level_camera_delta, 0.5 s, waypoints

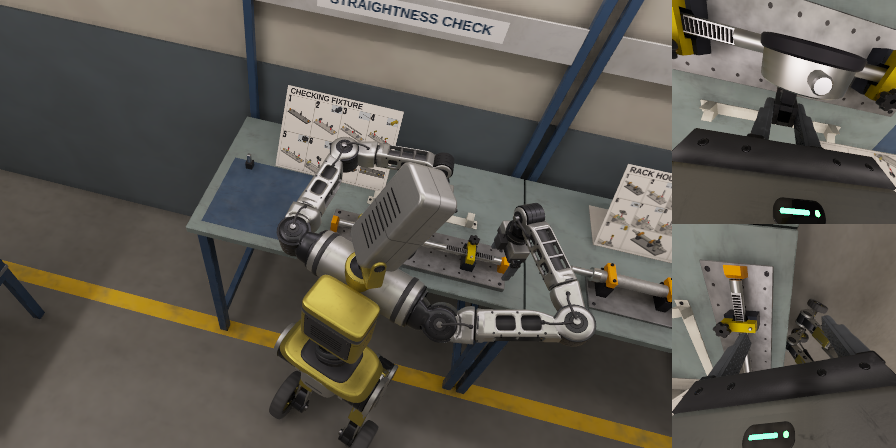R 573 1148 785, 0 100 0, 7 0 -100, 100. L 392 1201 1002, 0 100 0, -97 0 24, 28. Base. Camera 1348, 6 79 61, 100 -8 0

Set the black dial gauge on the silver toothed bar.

R500500500 L500512499500500500473 B500500500
